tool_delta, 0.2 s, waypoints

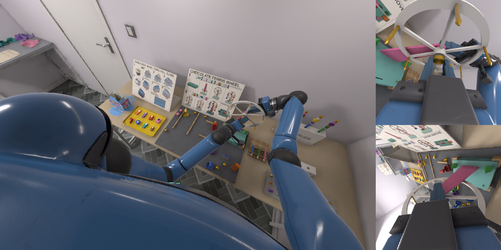R 357 578 477, -66 71 26, 63 71 -32, 0. L 318 587 418, 76 21 61, 41 -89 -21, 27. Base. Camera 823, 0 84 55, 100 0 0

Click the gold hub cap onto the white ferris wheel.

R500500500 L499501500500500500493 B500500500
